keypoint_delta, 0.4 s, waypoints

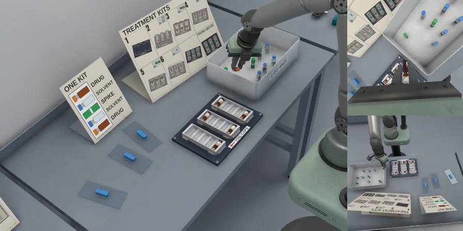R 160 1152 1340, -20 96 17, 97 18 15, 15. Camera 1312, -4 72 69, 100 6 0

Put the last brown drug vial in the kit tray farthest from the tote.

R427517383524473591513475569
